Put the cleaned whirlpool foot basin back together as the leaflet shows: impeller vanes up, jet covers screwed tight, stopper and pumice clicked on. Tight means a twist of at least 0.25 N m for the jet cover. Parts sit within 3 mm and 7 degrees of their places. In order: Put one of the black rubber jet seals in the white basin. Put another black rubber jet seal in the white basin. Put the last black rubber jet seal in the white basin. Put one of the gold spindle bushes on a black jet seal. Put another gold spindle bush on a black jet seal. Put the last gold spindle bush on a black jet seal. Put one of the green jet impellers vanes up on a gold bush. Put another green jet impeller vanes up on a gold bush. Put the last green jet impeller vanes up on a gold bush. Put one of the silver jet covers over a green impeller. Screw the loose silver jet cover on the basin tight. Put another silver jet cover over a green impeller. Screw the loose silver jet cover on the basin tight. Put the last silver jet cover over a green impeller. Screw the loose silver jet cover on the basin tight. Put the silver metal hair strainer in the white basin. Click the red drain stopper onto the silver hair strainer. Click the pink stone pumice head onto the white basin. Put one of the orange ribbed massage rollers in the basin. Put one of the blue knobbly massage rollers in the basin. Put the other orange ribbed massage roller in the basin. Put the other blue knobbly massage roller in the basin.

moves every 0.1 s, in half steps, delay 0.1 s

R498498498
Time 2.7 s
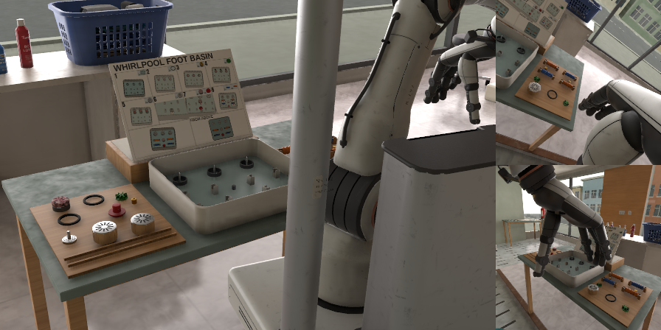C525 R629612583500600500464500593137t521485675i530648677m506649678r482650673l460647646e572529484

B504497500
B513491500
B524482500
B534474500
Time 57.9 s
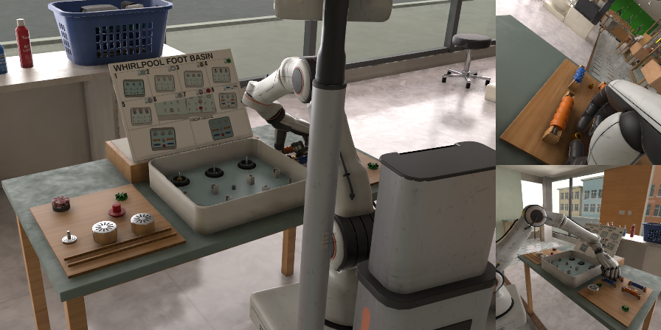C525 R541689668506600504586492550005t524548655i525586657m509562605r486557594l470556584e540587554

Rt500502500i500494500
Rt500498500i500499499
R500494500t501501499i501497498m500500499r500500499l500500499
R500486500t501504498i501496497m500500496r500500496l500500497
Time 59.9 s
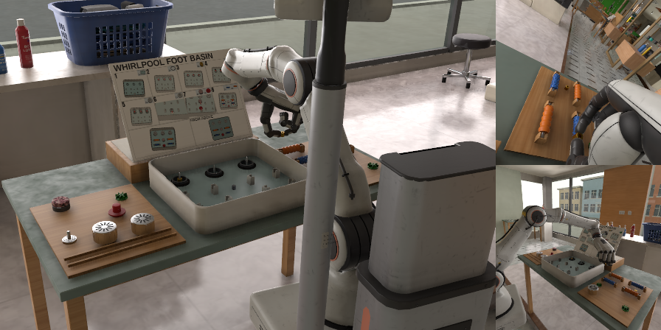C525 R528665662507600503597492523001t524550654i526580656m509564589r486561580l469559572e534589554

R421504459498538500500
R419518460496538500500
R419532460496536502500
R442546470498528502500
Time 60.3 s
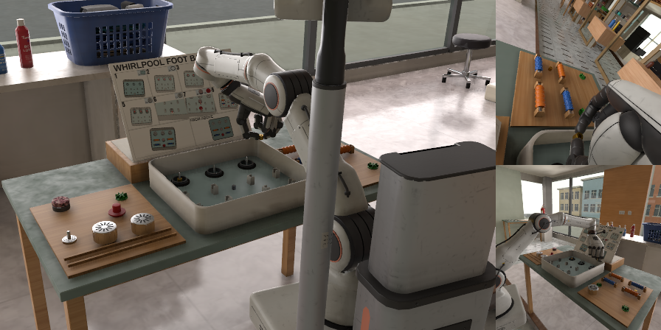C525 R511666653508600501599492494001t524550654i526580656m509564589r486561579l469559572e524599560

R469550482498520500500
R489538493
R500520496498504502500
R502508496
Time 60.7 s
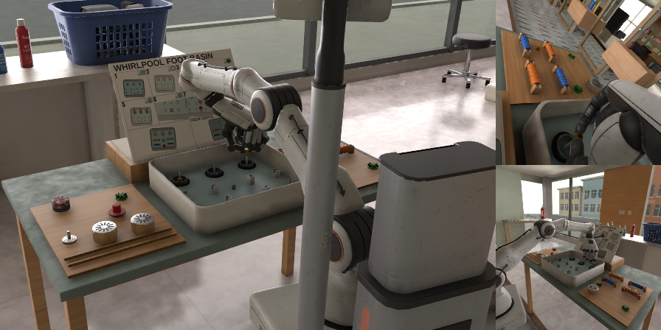C525 R502676649509600499597491479001t524550654i526580656m509564589r486561579l469559572e518608564

hold
R502500500
hold
hold
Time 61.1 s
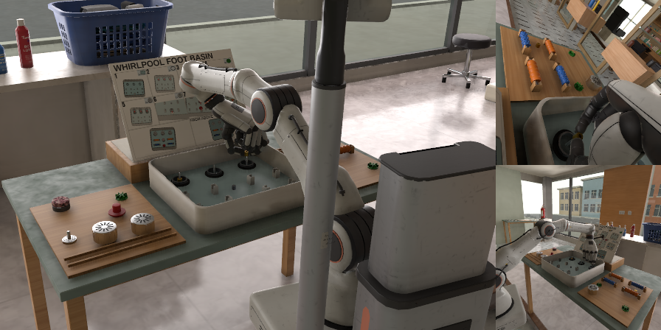C525 R502677649508600499597492478001t524550654i526580656m509564589r486561579l469559572e518608564

Rt502506498i500495498
hold
R502500498500500494500
R500500498501500490500
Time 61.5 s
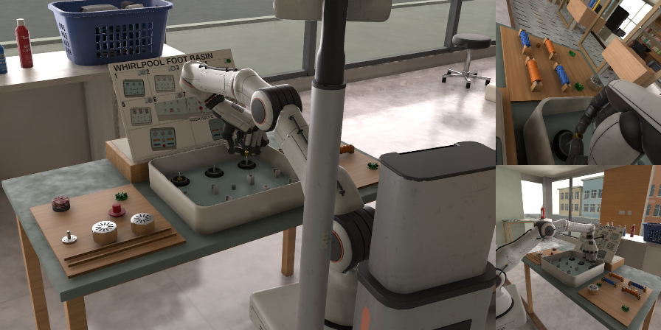C525 R502677649508600499597492478001t525550654i526580657m509564589r486561579l469559572e518608565

R500504498
R502506498500500498500
R504512500
R502516500
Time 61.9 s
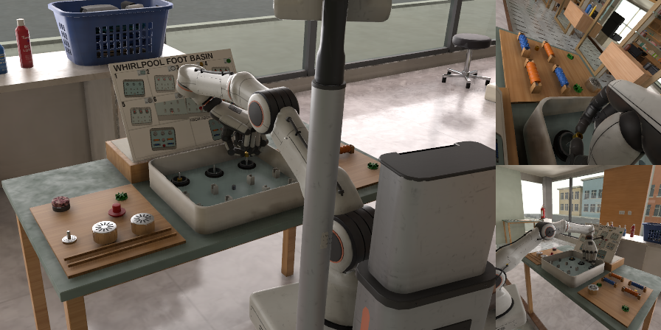C525 R502678649513599499597487478001t525550654i526580657m509564589r486561579l469559572e517610565

R502516500
R502514498
R502510498
R502504500t501503498i501496498
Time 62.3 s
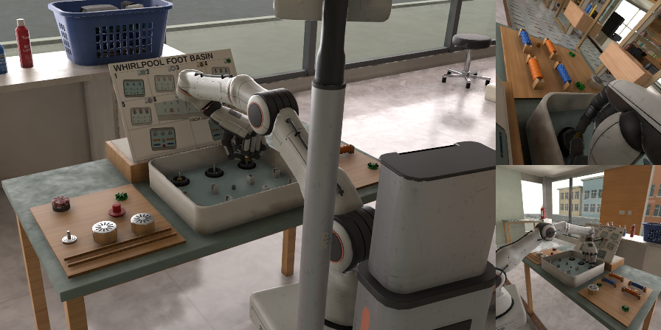C525 R502682649513599499597487478001t525550654i526580657m509564589r486561579l469559572e517611566

hold
hold
Rt500502499i500498499m500500501l500500501
R502496498t500501500i500499500
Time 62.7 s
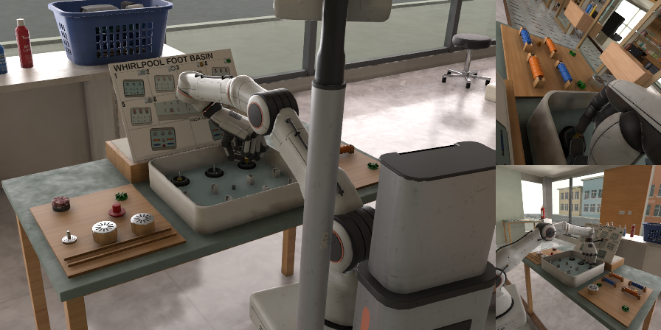C525 R502683649513599499597487478002t525550654i526580657m509564589r486561579l469559572e517611566

Rt500499500i500501500m500500499l501500500
R502492498t500499500i500501500m500500499l500500499
R504474500500496500500t500498500i500502500
R510452503500492500500t500498500i500502500
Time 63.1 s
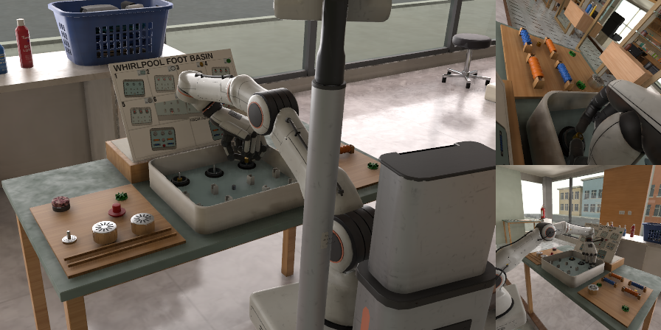C525 R502681649513599499597487478004t525548654i526582657m509564589r486561579l468559572e517610565

R531434514500486500500t500496500i499504500l501500500
R554430526500480502500t500498500i499505499m500498507r500498506l500500504
R575442537500476502500m500497510r500498505l501498505
R587458542500474502500m500499512r500497509l501497508
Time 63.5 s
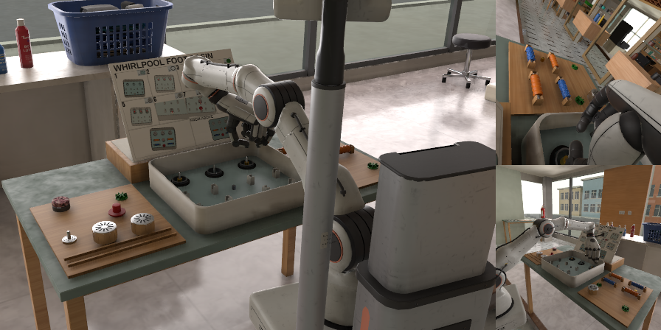C525 R511668653512599500599488491009t525545654i525587657m509562593r486560583l468559574e523601562

R593472546500472502500m499500509r500500506l501498504
R593478546502472502500m500500503r500500505
R591488546502470500500i500499500m500500503r500500503l501500502
R593492546502468500500t500498501i500502500r500500503
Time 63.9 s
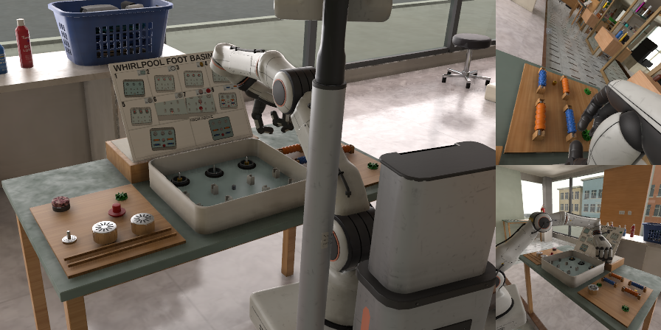C525 R528663663510599501599490509009t525545654i525588656m509561603r486559590l469556580e532595559

R596498547502470502500r500499502l500500502
R596502547502470502500r500499502l500500503
R596508549502470502500t500499500
R594514548502470502500
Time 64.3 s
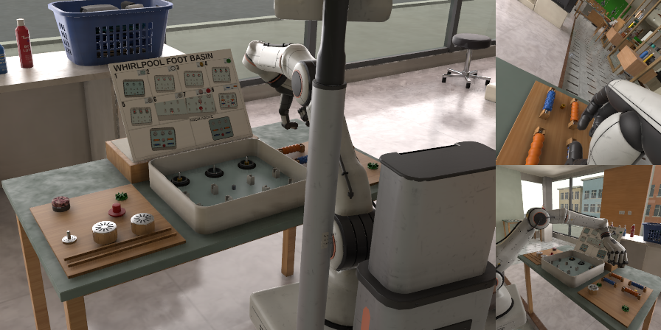C525 R549662673509600502594491532011t525544655i525590657m509562605r486558593l469556583e542590557

R593524546504470500500l501499501
R587534542504472500500
R577550537502474502500
R562564530502478502500
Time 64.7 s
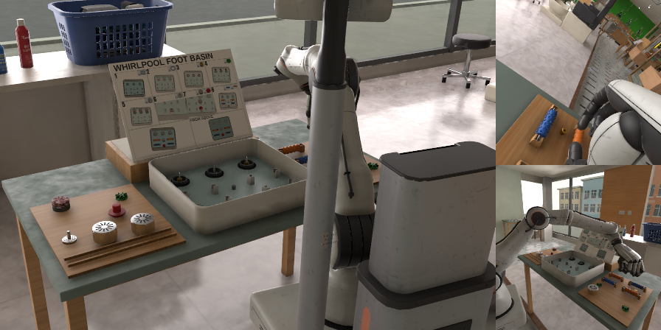C525 R569668684507600503585492553012t525543655i525590657m509562605r486557594l470555585e551589559

R539566519504484500500
R519560509504490500500
R504540502504494500500
R500522498
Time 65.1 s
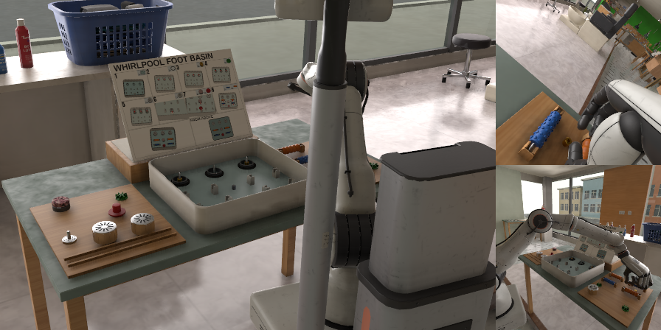C525 R578682689505600504577493564012t525543655i525590657m509562605r486557594l470555585e556592562

hold
R500502498
R500500498
hold
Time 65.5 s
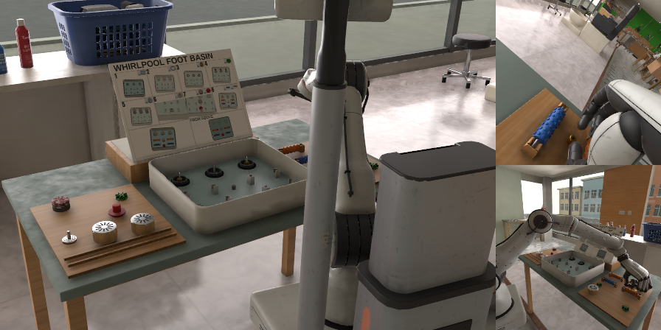C525 R578684689506600505576492564012t525543655i525590657m509562605r486557594l470555585e556592562

hold
hold
R500506500
R500516502
R502518500
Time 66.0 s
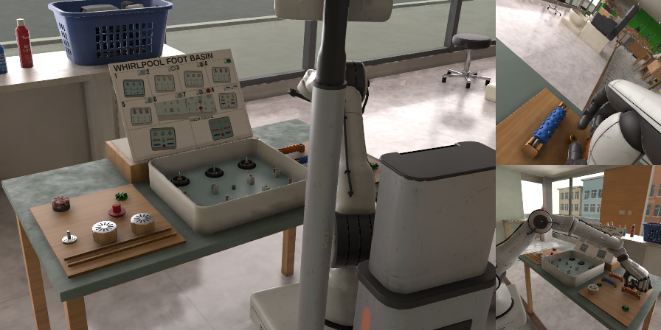C525 R578686689506600505576492564012t525543655i525590657m509562605r486557594l470555585e556593563

R502512498
R500504498
R500500500t500503500i500497500
R500500500t500505500i500495500
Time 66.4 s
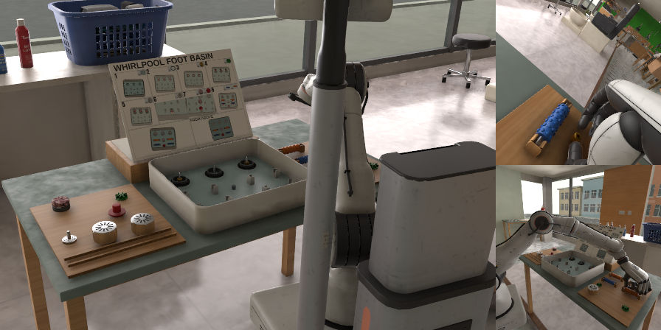C525 R578688689506600505576492564012t525543655i525590657m509562605r486557594l470555585e556593563

hold
Rt500503500i501495500
R500498498t500502500i501495500
Rt500502500i501495500
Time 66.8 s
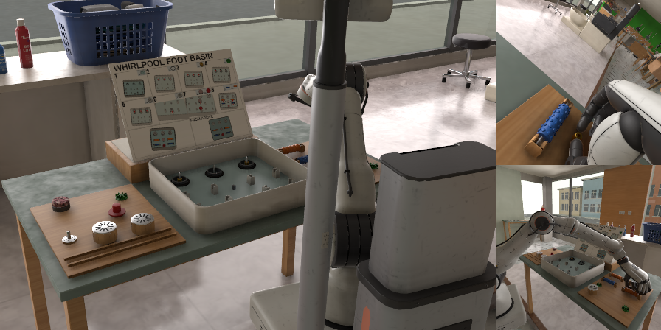C525 R578689689506600505576492564004t525548655i526584657m509562605r486557594l470555585e556593563

Rt499503500i500495500
R500492498t500499500i500499500
R500484498t500501498i500498498m500500499r500500499l500500499
R500476498t501504497i501496497m500500496r500500496l500500496
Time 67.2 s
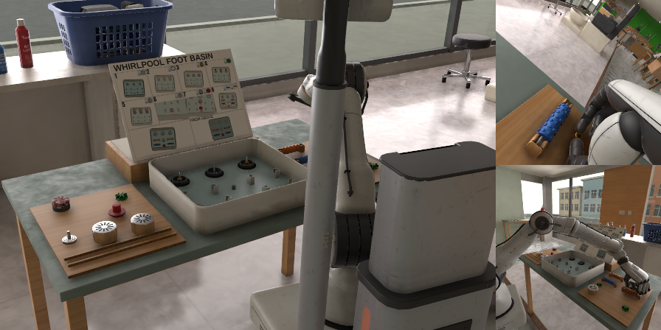C525 R578688689506600505576492564001t524549655i526581658m509562605r486557594l470555585e556593563

R500472498t501506497i501495497m500500495l501501496
R500470500m500500495r500500496l501501496
R500470500i501495498m500500495r500500496l501501496
R500478498t500505499m500500496r500500496
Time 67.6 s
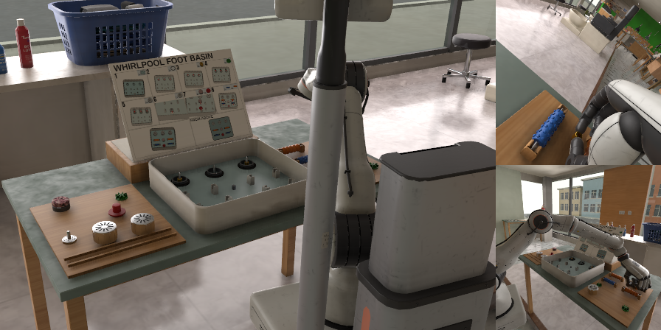C525 R578682690506600505576492564000t525550653i526580656m509562599r486557589l470556580e556592562

Rm500500496r500501496l500501497
Rm500500496r499501496l500501497
Rt501505498m500500496r499501496l500501497
R500494498m500501496r499501496l500501497
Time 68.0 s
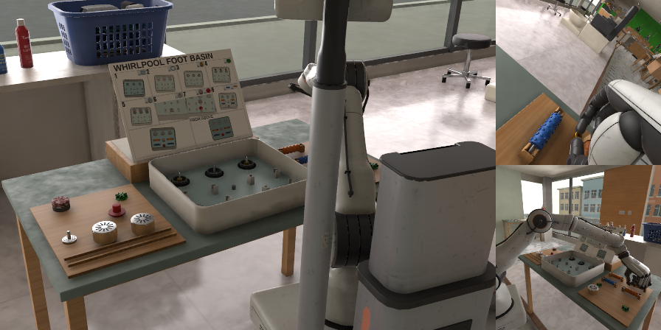C525 R578680690506600505576492564000t524550654i526580656m509562593r486558584l470558575e556592561

R487470491500498500500
R471446482500496500500m500502498r500502498l500501498
R446442468500494500500
R423454455500494500500
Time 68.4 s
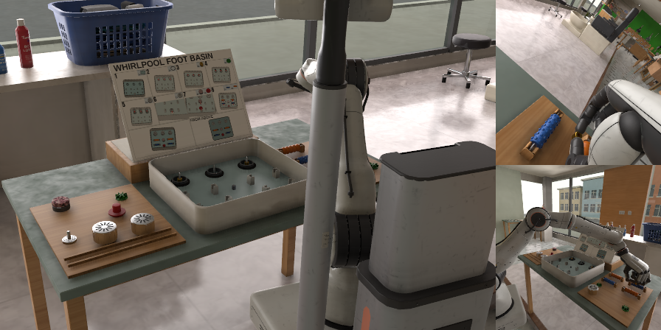C525 R575674688506600506575492565000t525550654i526580656m509563590r486559580l469559573e555589558

R410466448500494500500r500502499
R406474446498492500500
R406486446498492500500
R406492446498492500500
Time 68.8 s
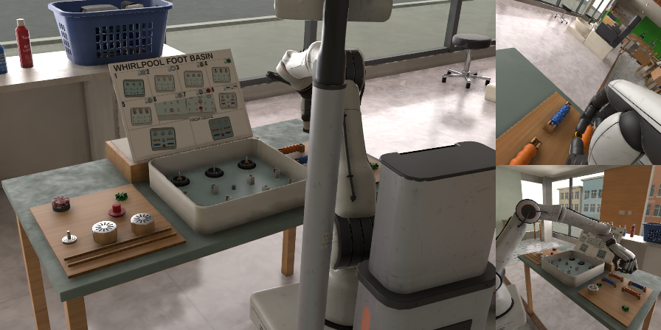C525 R557666677506600507572491569000t525550654i526580656m509564589r486561579l469559572e550582548

R406494446496490502500
R404492445498490502500
R406494444498490500500
R402498445498490500500
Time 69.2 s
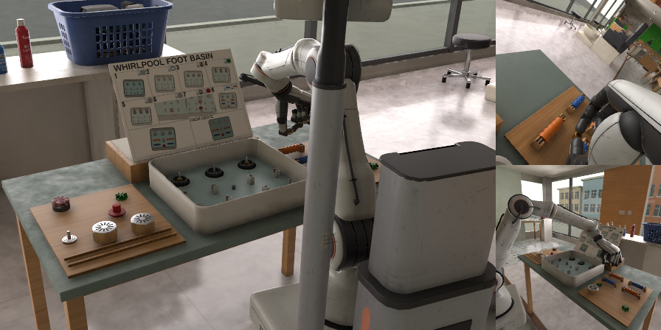C525 R536665666505600507567491574000t525550654i526580656m509564589r486561579l469559572e545577539

R404502447498492502500
R408504446496492502500
R406504446496490502500
R406506446498490502500
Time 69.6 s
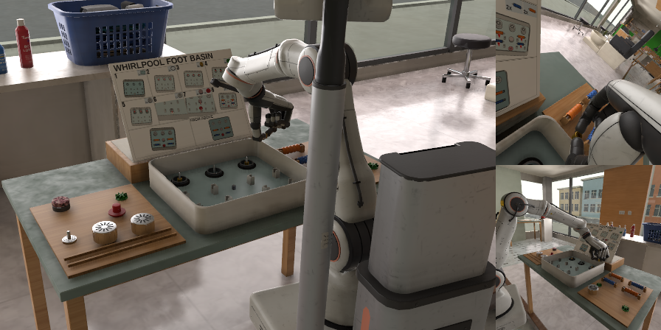C525 R515665654505600507562491578000t525550654i526580656m509564589r486561579l469559572e541576533

R406508444498492502500
R408510444498492500500
R408518446498492500500
R414526452498492502500
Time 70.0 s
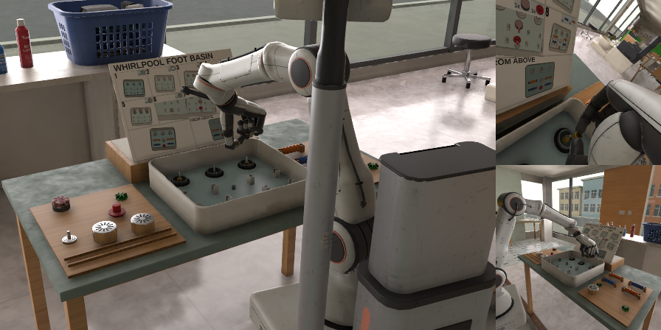C525 R494666642505600507556491582000t525550654i526580656m509564589r486561579l469559572e536575529

R435536462498494502500
R462540477498496502500
R485532491
R496518498
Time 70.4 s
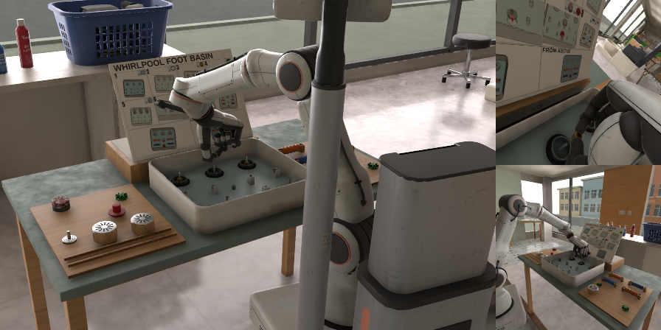C525 R479675634505600507553491585000t525550654i526580656m509564589r486561579l469559572e530578530

R502506500
R502502500
R502500498
hold
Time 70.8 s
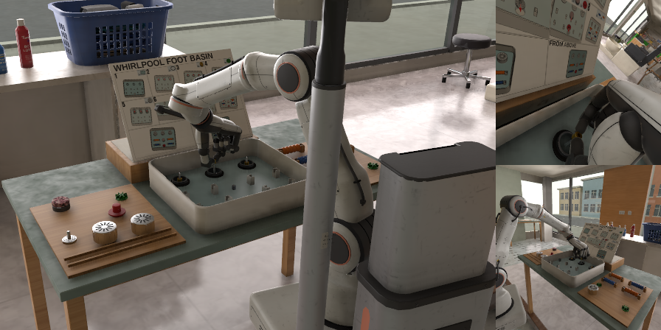C525 R479677634504600507553492585000t525550654i526580656m509564589r486561579l469559572e530578530

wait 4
R504498500
hold
hold
hold
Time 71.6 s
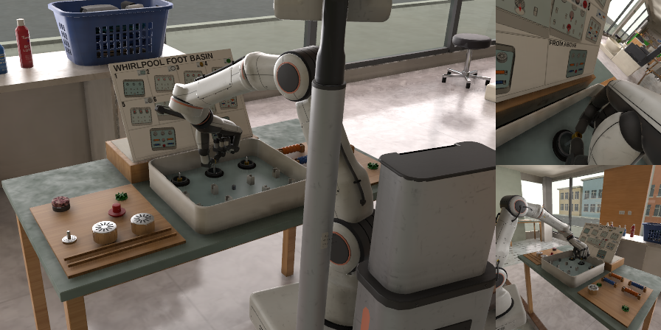C525 R479677634504600507553492585000t525550654i526580656m509564589r486561579l469559572e530578530

R504500498
hold
R504502498
R504506498
R504512500
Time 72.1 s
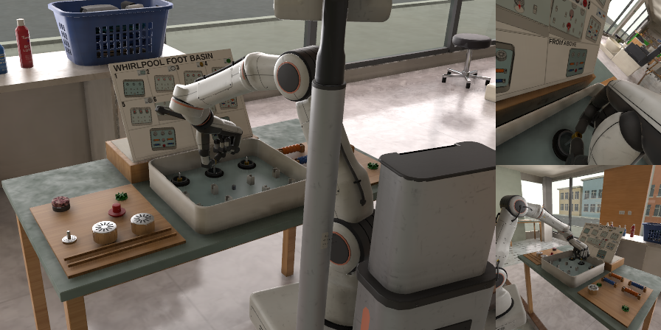C525 R479678634504600507553492585000t525550654i526580656m509564589r486561579l469559572e530578530

R502514500
R502516500
R502516500
R502510500
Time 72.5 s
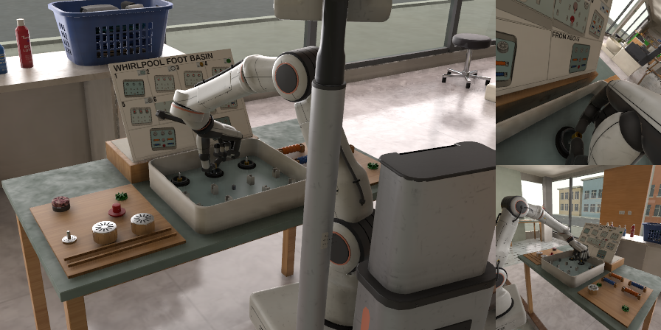C525 R479681634504600507553492585000t525550654i526580656m509564589r486561579l469559572e529578531

R502504498
hold
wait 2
R502496500t500503499i500497499
Rt501500500i500499500
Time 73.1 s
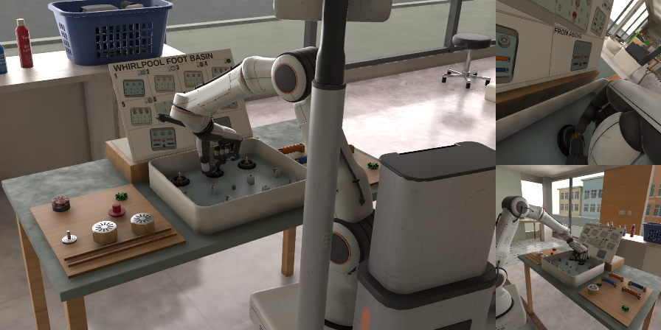C525 R479683634504600507553492585000t525550654i526580656m509564589r486561579l469559572e529579531

R502496500t500499500i500501500
R502492500t500498500i500502500
R502474498t500498500i500502500
R506454498500502500500t500497500i500503500
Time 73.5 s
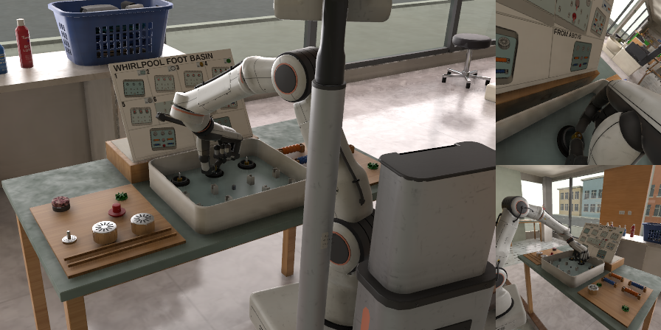C525 R479682634504600507553492585004t525548654i526582657m509564589r486561579l469559572e529578531

R526440500500508500500t500497500i500505500m500499503r500499502l500499502
R551440506498516498500t499499500i499504500m500499508r500498506l501498505
R573454511498522498500m500499508r500495507l501497508
R591472512498528498500m499500509r500498508l500499505
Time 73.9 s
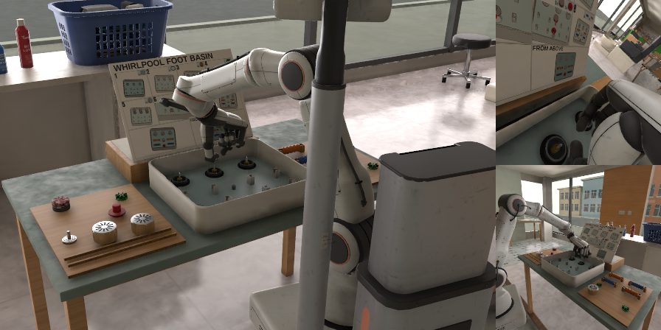C525 R485671635505600506558492581008t525546654i526586657m509563593r486560582l469558574e533576529

R601484511498532498500m499499507l500499503
R603488511498532496500m500499505r500501505l501500502
R599490511498534496500m500500503r500500503l501500502
R599494511498536496500t500497501i499502500m500500502r500500503l501500502
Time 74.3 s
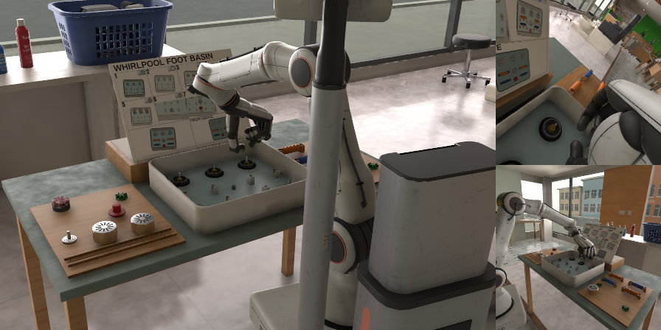C525 R505666637506600504575493566007t524546654i525587657m509562603r486558590l469556580e538575529

R601496511498536496500t500492500i499508499m500500502l500500503
R599496509498534496500t500488501i499511500
R601498509498534496500t500491500i499509500l500500502
R603502511496534496500
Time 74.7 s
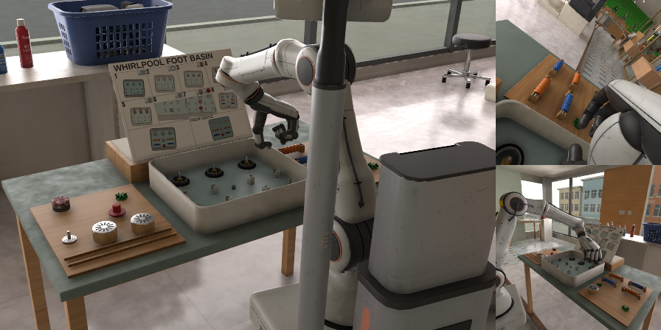C525 R527665640507600500589493544019t524539655i524595656m509562605r486558593l469556584e541576532

R603508511496534496500
R595518509498530496500
R569550507498526498500
R536578503498522498500
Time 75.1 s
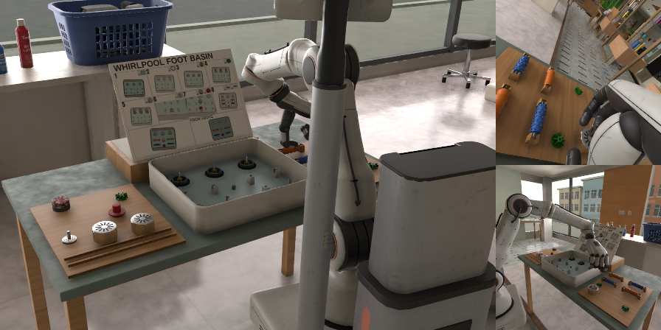C525 R548667642508600496597493521025t524534655i524600657m509562605r486558593l469556585e545578539

R514580501500514496500
R504562498
R502536498
R502518498
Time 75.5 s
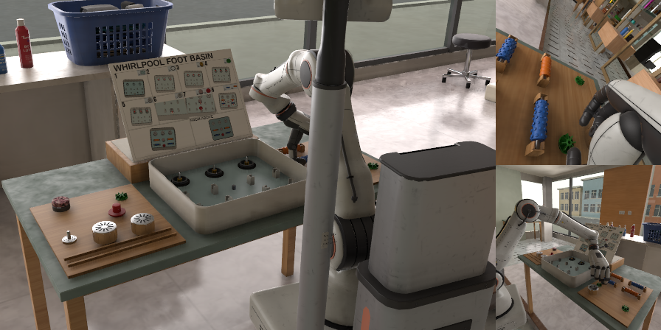C525 R553683643509599494599492511025t524534655i524600657m509562606r486558593l469556585e543582547

R500506498
hold
hold
hold
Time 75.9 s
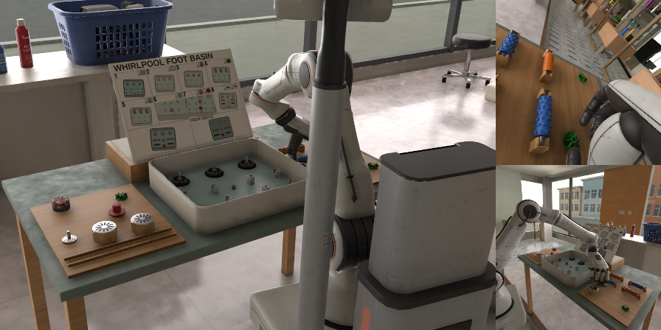C525 R553685643509599494599492511025t524534655i524600657m509562606r486558593l469556585e543582547

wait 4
R500508500
R500516500
R500516498
R500508498
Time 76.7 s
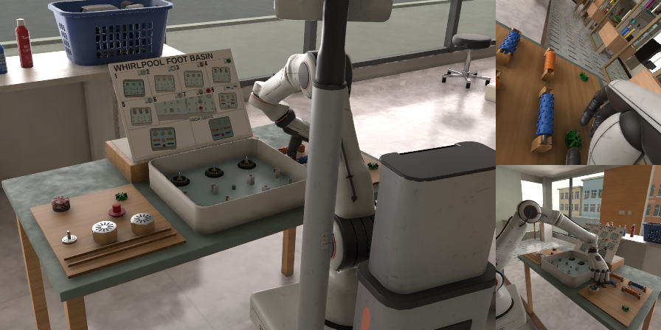C525 R553687643509599494599492511025t524534655i524600657m509562606r486558593l469556585e543583548

R500504498
Rt500506500i500497500
R502500498t500512500i501491500
R502502498t500513500i501488500
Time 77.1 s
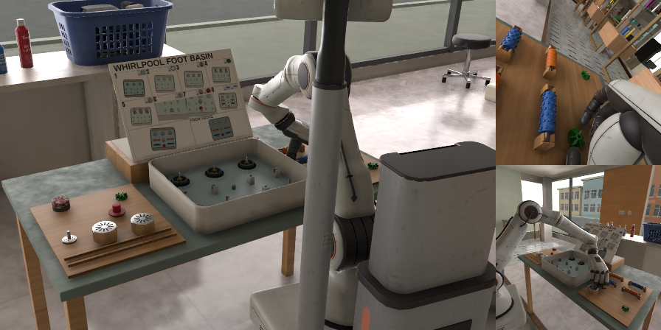C525 R553688643509599494599492511021t524537655i524598657m509562605r486558593l469556585e543583549

Rt500499500i500499500
Rt500497499i500500498m500500498r500500499l501500499
Rt501500498i501497497m500499495r500500496l501500496
Rt501504499i501494498
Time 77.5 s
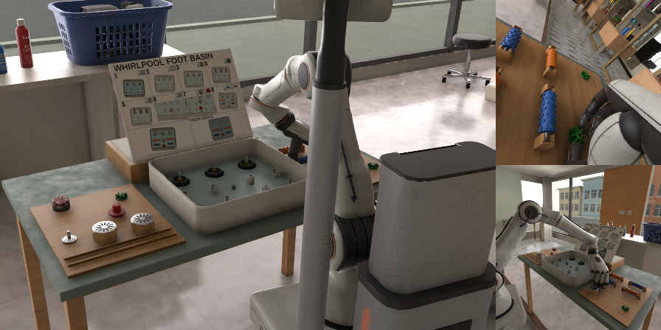C525 R553689643509599494599492511015t524542654i524594656m509562605r486558593l470556584e543583549

R500492498t501504499m500500495r500500496l501501496
R500486498t501505499m500500495r499500496l501501496
R500478500i500496499m500500496r499500496
R502472500t500505499i501495499m500500496r500501496l500501497
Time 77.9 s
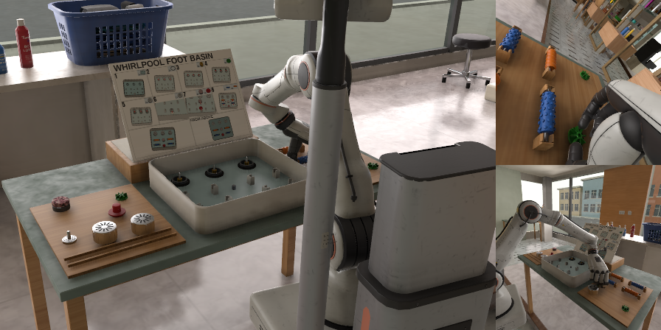C525 R553688643509599494599492511013t524542654i525591656m509561598r486557588l470557579e543583548

R502466498m500500496r500501496l500501497
R502468498m500500496r500501496l500501497
R502480500t501506498i501494498m500501496r500501496l500501497
hold
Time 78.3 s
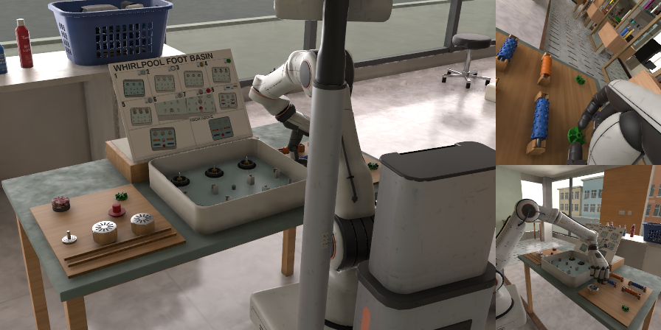C525 R553681643509599495599492511012t524543654i525591656m509561592r486558582l470558574e544582546

Rt500506498m500502498r499502498l500501498
hold
R500494498500498500500
R496472498500490500500
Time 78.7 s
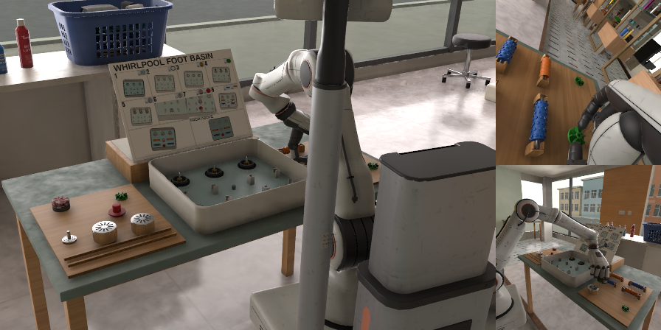C525 R553681643509599494599492511013t524543654i525591656m509563589r486560580l469560572e544582546

R490450499500480500500
R478440500500472500500
R464444503500468500500
R450456503500468500500
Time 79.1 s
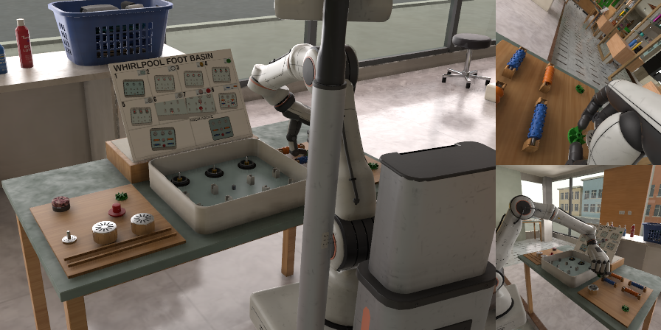C525 R550672643509599495597492525013t524543654i525591656m509563589r486560580l469560572e545578540

R442472504500468502500
R440486506500466502500
R440494506502466502500
R440498504502466500500
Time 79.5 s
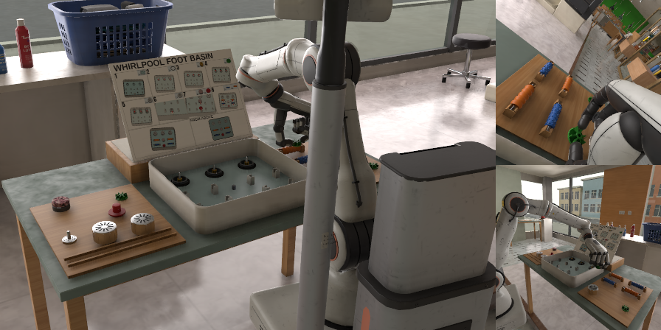C525 R536665645510599498585492551013t524543654i525591656m509563589r486560580l469560572e543575533

R442500506500466500500
R440502506500466502500
R440504506500466504500
R436506504502466504500
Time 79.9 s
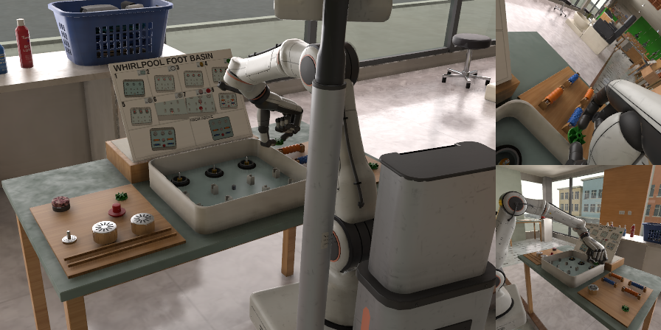C525 R523666646511599500569492572013t524543654i525591656m509563589r486560580l469560572e542575531

R436510506502466502500
R434518507502466502500
R438526506500466502500
R456534503500474504500
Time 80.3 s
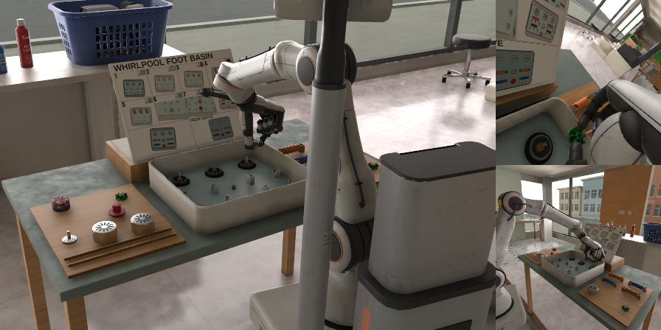C525 R508669648511599503548492587013t524543654i525591656m509563589r486560580l469560572e540575531

R476540502500482504500
R492530501
R500518500502498502500
R504508498
